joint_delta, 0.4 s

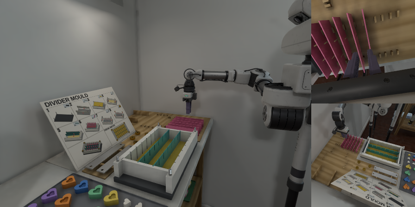R joints 87 104 -83 103 -74 93 17, 645 -272 98, 0 1 -100, 0 -100 -1, 20. Torso joints 578. Base. Camera 401 711 397, 42 -88 -24, -91 -42 -3

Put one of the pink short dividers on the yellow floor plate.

R507483479491476486479500
